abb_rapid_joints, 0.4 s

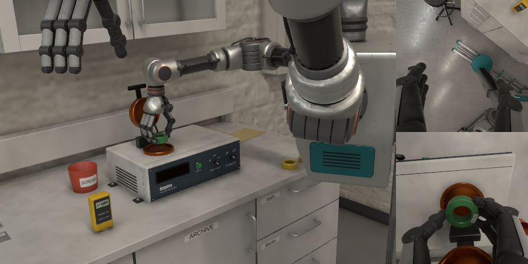R joints 91 37 -95 83 91 -84 -16, 691 -288 188, 2 1 -100, 48 88 2, 55, tips 0 -37 145, 23 29 147, 0 36 147, -23 27 147. L joints 6 133 9 90 -46 103 -84, 384 453 568, 0 0 -100, 0 -100 0, 126, tips 0 76 145, 23 -74 147, 0 -74 147, -23 -74 147. Torso joints 831. Base. Camera -13 994 639, 38 -88 -29, -92 -38 -5
T_ROB_R: MoveAbsJ [90.6,36.7,-95.5,82.6,90.7,-83.9,-15.7], vmax, fine, tool0;
T_ROB_R: g_MoveTo 55.3;
T_ROB_R: Set_thumb [0.0,-37.3,144.8];
T_ROB_R: Set_index [23.0,28.7,146.5];
T_ROB_R: Set_middle [0.0,35.7,146.6];
T_ROB_R: Set_ring [-23.0,26.8,146.6];
T_ROB_L: MoveAbsJ [6.4,132.9,9.0,90.3,-46.0,102.7,-83.5], vmax, fine, tool0;
T_ROB_L: g_MoveTo 126.1;
T_ROB_L: Set_thumb [0.0,75.8,144.9];
T_ROB_L: Set_index [23.0,-74.1,146.5];
T_ROB_L: Set_middle [0.0,-74.1,146.5];
T_ROB_L: Set_ring [-23.0,-74.1,146.5];
Set_torso [831.1];
Set_base [0.0,0.0,0.0];

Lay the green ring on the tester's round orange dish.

T_ROB_R: MoveAbsJ [89.8,36.3,-96.6,82.2,90.0,-82.1,-15.5], vmax, fine, tool0;
T_ROB_R: g_MoveTo 40.7;
T_ROB_R: Set_thumb [0.0,-21.3,141.9];
T_ROB_R: Set_index [23.0,19.0,144.5];
T_ROB_R: Set_middle [0.0,27.0,145.5];
T_ROB_R: Set_ring [-23.0,17.1,144.5];
T_ROB_L: MoveAbsJ [6.5,132.8,8.9,90.2,-46.0,102.8,-83.6], vmax, fine, tool0;
Set_torso [830.0];
Set_base [-0.1,-0.1,0.0];
